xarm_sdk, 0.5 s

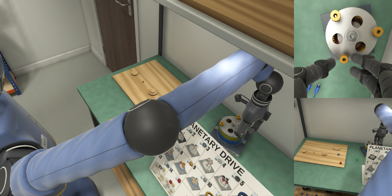R 881 -477 115, 0 0 -100, 99 16 0, 29, tips 0 -27 176, 15 25 177, -15 25 178. Base. Camera 293 -747 844, 34 62 -71, 87 -49 -2
arm.set_servo_cartesian([881.3, -477.4, 114.5, 179.9, 0.1, 98.9])
arm.set_gripper_position(162)
arm.move_thumb(0.0, -26.7, 176.3)
arm.move_index(15.2, 24.6, 177.5)
arm.move_middle(-15.2, 25.0, 177.8)
base.move(0.0, 0.0, 0.0)

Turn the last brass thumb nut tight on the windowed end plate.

arm.set_servo_cartesian([887.7, -475.0, 114.2, 180.0, 0.1, 153.3])
arm.set_gripper_position(158)
arm.move_thumb(0.0, -26.2, 176.1)
arm.move_index(15.2, 24.4, 177.6)
arm.move_middle(-15.2, 24.1, 177.8)
